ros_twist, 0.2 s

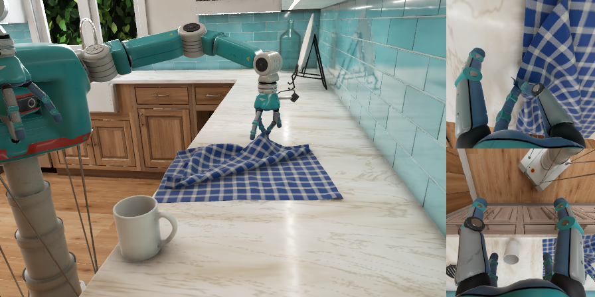R 418 1 233, 0 0 -100, 0 100 0, 126, tips 0 -73 123, 72 0 123, 0 72 123, -72 0 123. L 395 672 69, -1 0 -100, 98 22 -1, 0, tips 0 4 124, 75 0 122, 0 -7 124, -75 0 122. Camera 1141 -23 401, -77 53 -36, 58 81 -3

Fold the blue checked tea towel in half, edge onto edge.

right_twist: {linear: {x: 0.000, y: 0.000, z: 0.000}, angular: {x: 0.00, y: 0.00, z: 0.00}}
right_gripper: {position: 0.126}
right_thumb: {thumb_x: 0.000, thumb_y: 0.000, thumb_z: 0.000}
right_index: {index_x: 0.000, index_y: 0.000, index_z: 0.000}
right_middle: {middle_x: 0.000, middle_y: 0.000, middle_z: 0.000}
right_ring: {ring_x: 0.000, ring_y: 0.000, ring_z: 0.000}
left_twist: {linear: {x: 0.089, y: -0.093, z: 0.063}, angular: {x: 0.00, y: 0.00, z: 0.04}}
left_gripper: {position: 0.000}
left_thumb: {thumb_x: 0.000, thumb_y: 0.000, thumb_z: 0.000}
left_index: {index_x: 0.000, index_y: 0.000, index_z: 0.000}
left_middle: {middle_x: 0.000, middle_y: 0.000, middle_z: 0.000}
left_ring: {ring_x: 0.000, ring_y: 0.000, ring_z: 0.000}
